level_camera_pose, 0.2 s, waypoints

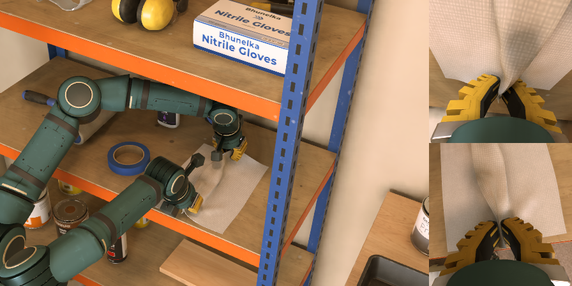R -20 1023 1033, 26 85 46, 87 0 -49, 4. L 87 1024 1229, 15 95 27, -87 0 49, 4. Camera 2006, 3 63 78, 100 -4 0
R495756508526585546587500451004 L522756557515595527413500549004

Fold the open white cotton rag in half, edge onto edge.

R495755508526585546587500451006 L522755557515595527413500549006
